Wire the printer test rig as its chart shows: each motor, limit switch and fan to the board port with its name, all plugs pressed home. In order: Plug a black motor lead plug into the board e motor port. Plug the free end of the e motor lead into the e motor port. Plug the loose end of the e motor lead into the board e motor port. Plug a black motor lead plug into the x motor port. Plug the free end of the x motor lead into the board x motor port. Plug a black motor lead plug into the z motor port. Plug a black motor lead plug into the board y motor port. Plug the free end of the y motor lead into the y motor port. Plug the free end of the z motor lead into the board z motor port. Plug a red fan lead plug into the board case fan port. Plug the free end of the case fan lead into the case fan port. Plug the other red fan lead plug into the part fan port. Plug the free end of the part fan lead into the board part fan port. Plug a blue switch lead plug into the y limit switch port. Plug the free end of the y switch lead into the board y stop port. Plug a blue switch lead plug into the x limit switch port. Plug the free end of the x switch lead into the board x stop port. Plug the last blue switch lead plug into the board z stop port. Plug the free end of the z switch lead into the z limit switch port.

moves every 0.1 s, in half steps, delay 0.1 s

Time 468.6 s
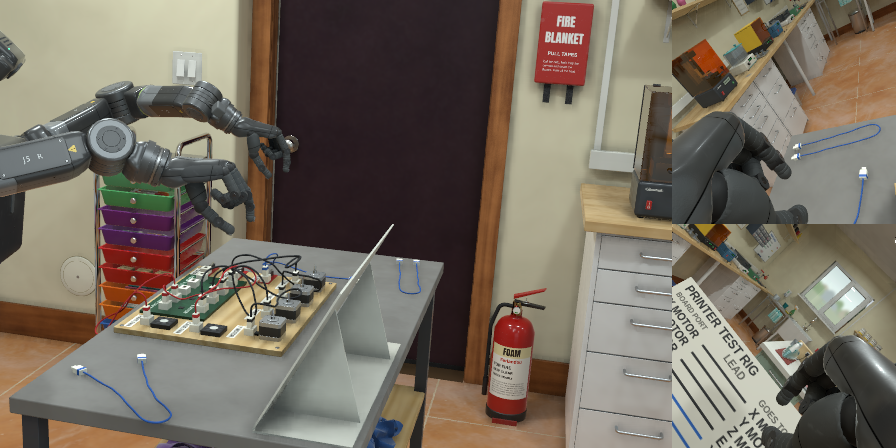C514 R466584583555584498581447524011t515529624i515565625m506543574r490540566l479539559e351572543 L472595746536593493409534476014t515473625i515432626m507457574r490460566l479461559e373569795

B513531473
B507518484
hold
hold
hold
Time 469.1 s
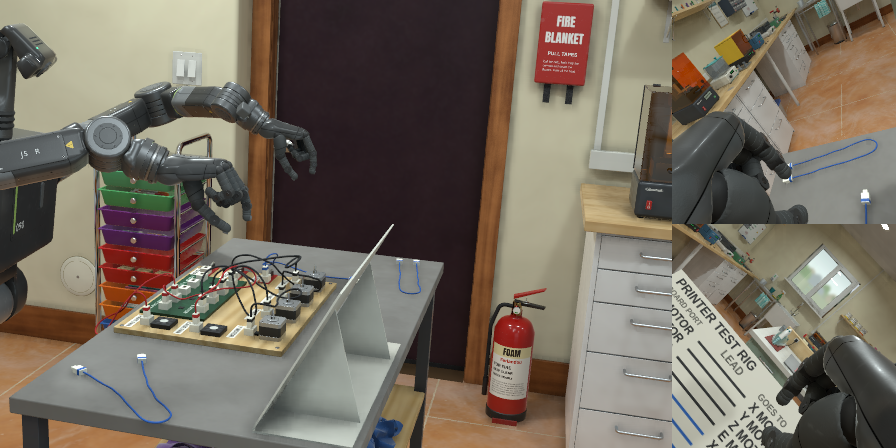C514 R465584585554584494583447517011t515529624i515565625m506543574r490540566l479539559e346573555 L484595747535593490407533484014t515473625i515432626m507457574r490460566l479461559e389569804

hold
hold
hold
hold
hold
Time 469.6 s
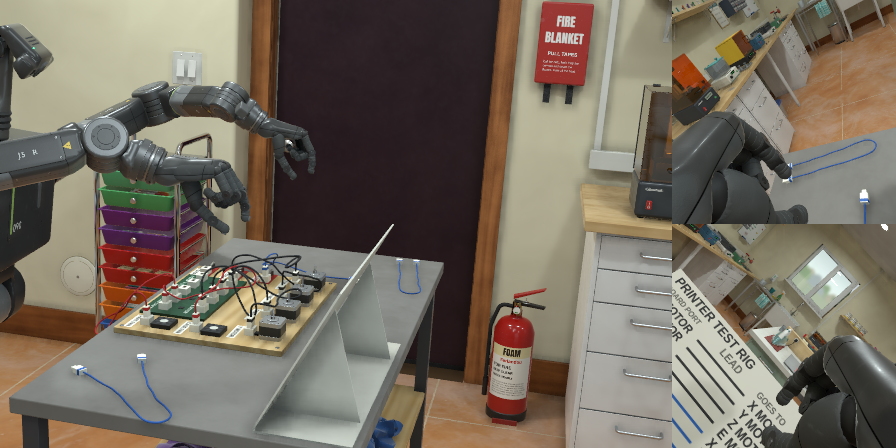C514 R465584585554584494583447517011t515529624i515565625m506543574r490540566l479539559e346572555 L483595746535593490407534483014t515473625i515432626m507457574r490460566l479461559e388569804

hold
hold
L500502503494488500500i500501500
L503506503489474500500
L503514503480454500500
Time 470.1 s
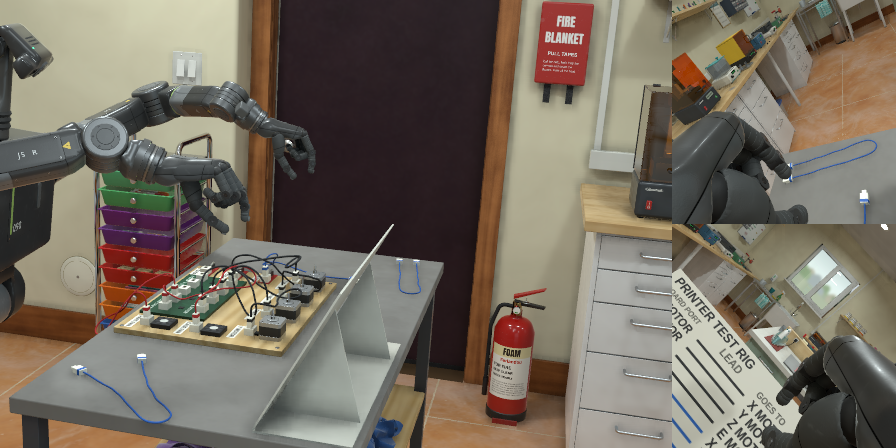C514 R464584585554584494583447517011t515529624i515565625m506543574r490540566l479539559e346572555 L483595746536593490408533481014t515473625i515432626m507457574r490460566l479461559e389569804

L504518501472438500500
L506520503467430498500
L507520504466430499500
L508520506465430501500
L507522504462430501500e539496454
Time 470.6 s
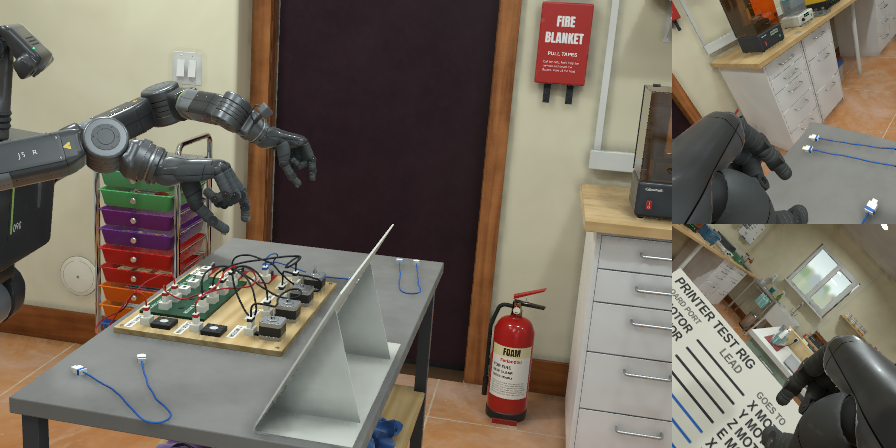C514 R464584584554584494583447517011t515529624i515565625m506543574r490540566l479539559e346572555 L485600747542590488431523432014t515473625i515433626m507457574r490460566l479461559e396568796

L506520503462430501500e536496454
L506520506462432501500e533500457
L506518506460432502500
L504518504459434501500
L504516504458434502500
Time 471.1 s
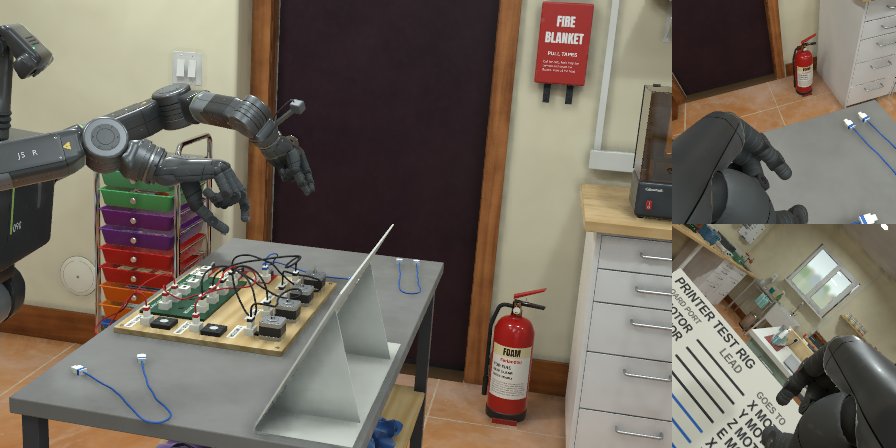C514 R464584584554584494583447517011t515529624i515565625m506543574r490540566l479539559e346572555 L488605748549586485484492402014t515473625i515433626m507457574r490460566l479461559e405568785

L504516504455434502500
L504514504453434503500
L504512504453436503500
L503512506453438503500
L501510504453440503500
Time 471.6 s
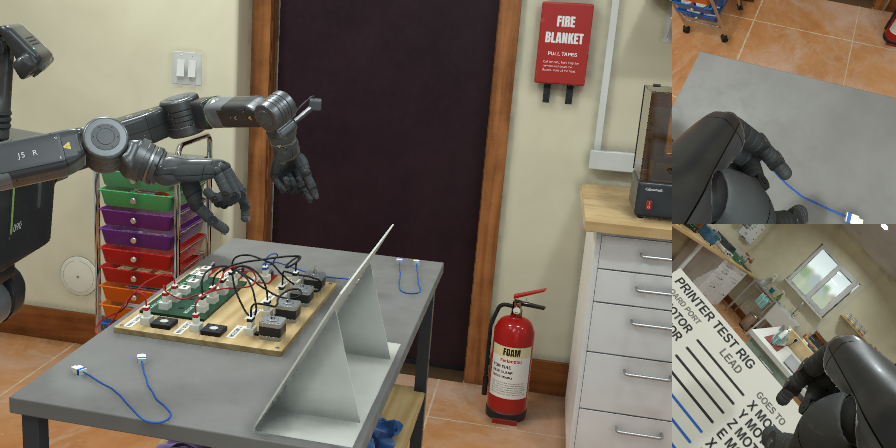C514 R464584584554584494583447517011t515529624i515565625m506543574r490540566l479539559e346572555 L490609748556581483539456419014t515473625i515433626m507457574r490460566l479461559e410572779

L501510504450440503500
L501510504449440505500
L503508506448440506500
L503508503446442505500
L503508503446442505500
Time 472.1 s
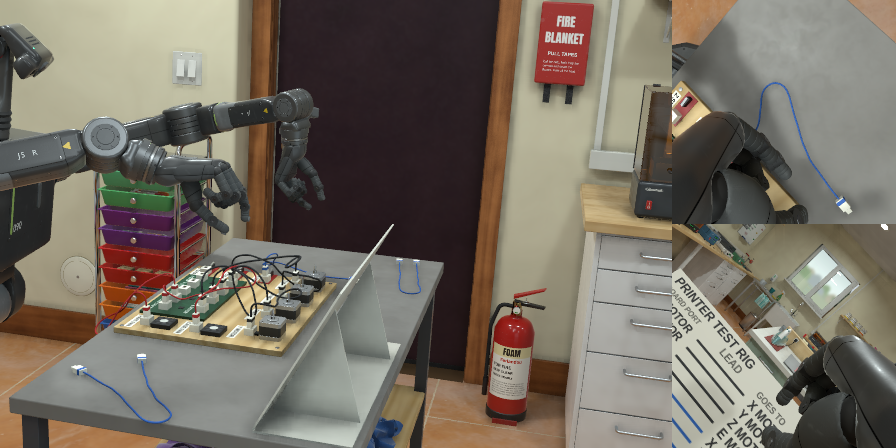C514 R464584584554584494583447517011t515529624i515565625m506543574r490540566l479539559e346572555 L491612748562576481571435475014t515473625i515433626m507457574r490460566l479461559e412578780

L501510501445444506500
L501508501442444506500
L501508501442446506500
L504510501442448506500
L504512499442448506500
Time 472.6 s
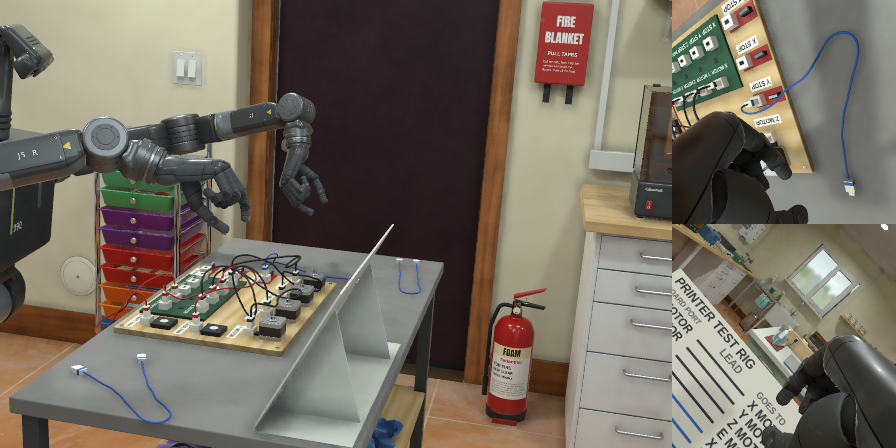C514 R464584584554584494583447517011t515529624i515565625m506543574r490540566l479539559e346572555 L492615748569569478570444543014t515473625i515433626m507457574r490460566l479461559e408586788

L506516497442450506500e467540546
L509518497440450508500
L513526496438452507500
L519536490442456506500
L537566481462472504500
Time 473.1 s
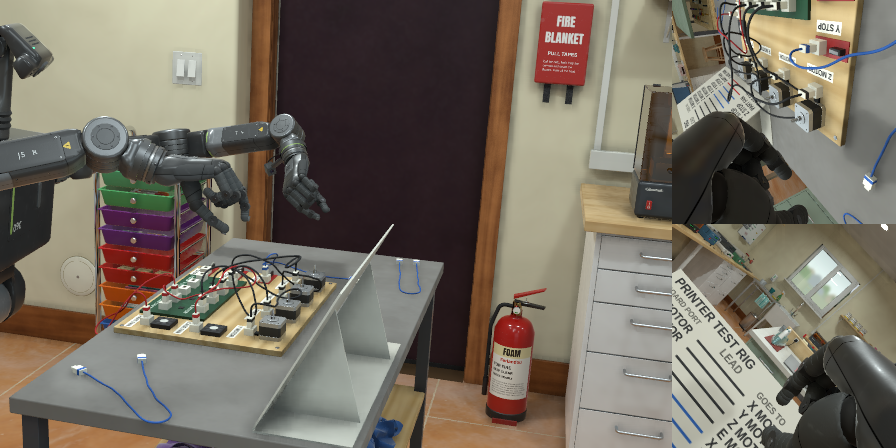C514 R464584585554584494583447517011t515529624i515565625m506543574r490540566l479539559e346572555 L495619747574563477542484589014t515473625i515433626m507457574r490460566l479461559e400597799

L554590470
L559600466497498500500
L550586471
L533562482501500499500
L519536490
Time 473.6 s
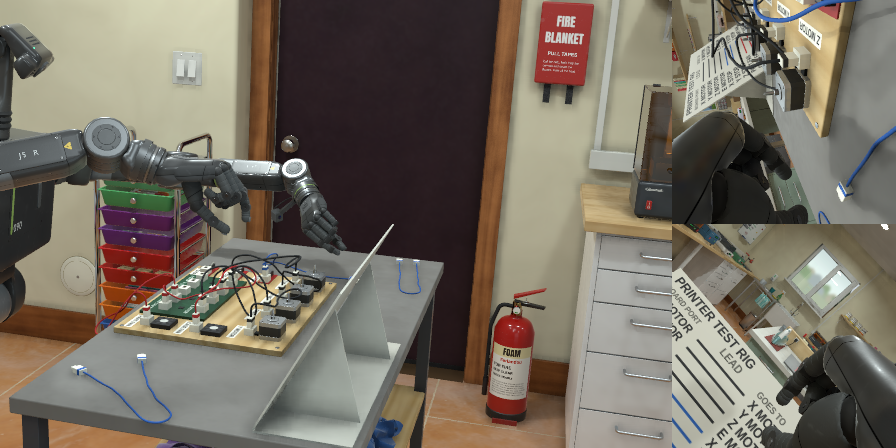C514 R465584584554584494583447517011t515529624i515565625m506543574r490540566l479539559e346572555 L508640741575561476530501595014t515473625i515433626m507457574r490460566l479461559e406609791

L507514496
hold
hold
hold
hold
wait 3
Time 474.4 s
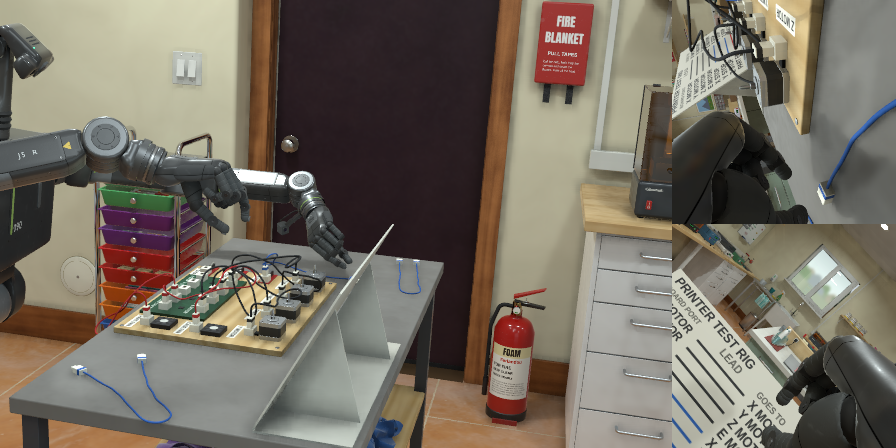C514 R464584584554584494583447517011t515529624i515565625m506543574r490540566l479539559e346572555 L510645740576561476530500595014t515473625i515433626m507457574r490460566l479461559e408611787

L506508497
L514522495
L519534490
L517536492501498501500
L510530496
L503520500
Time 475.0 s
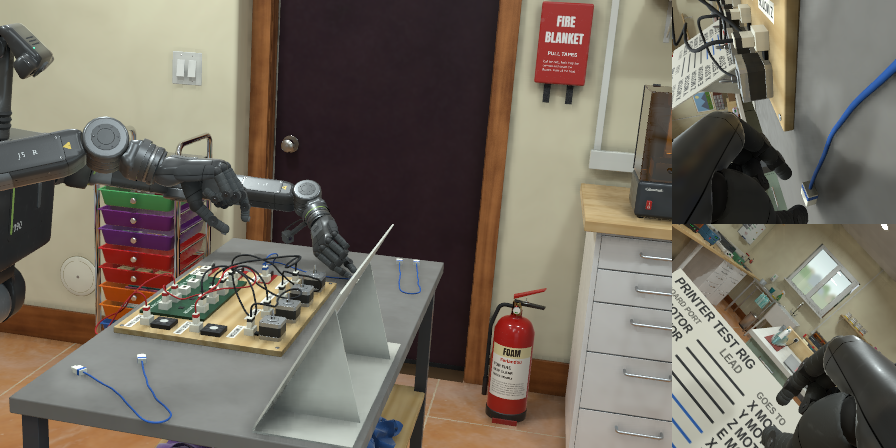C514 R464584584554584494583447517011t515529624i515565625m506543574r490540566l479539559e346572555 L514651738576561476530500595014t515473625i515433626m507457574r490460566l479461559e411613780

hold
L499502501
hold
Lt500495500i500506500
hold
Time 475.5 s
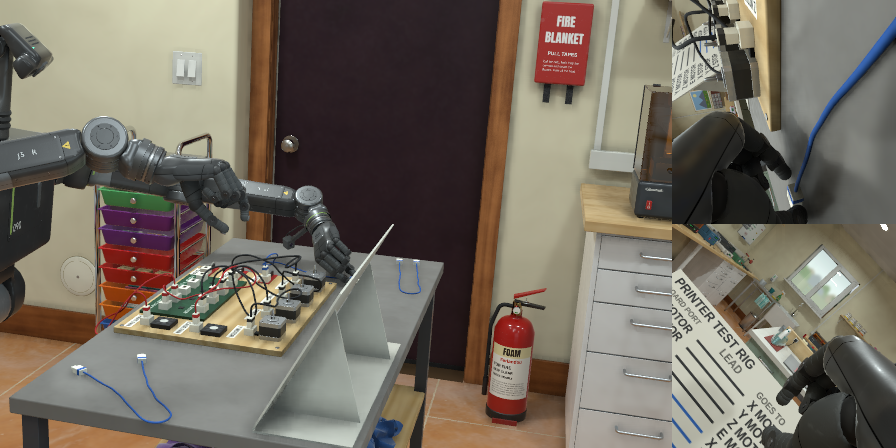C514 R464584584555584494583447517011t515529624i515565625m506543574r490540566l479539559e346572555 L514654738576561477530500596013t515473624i515433626m507457574r490460566l479461559e412614779

Lt501494500
Lt501495500i501508500
Lt500495500
Lt500495500i501509499
L499494504t500499500i501508499
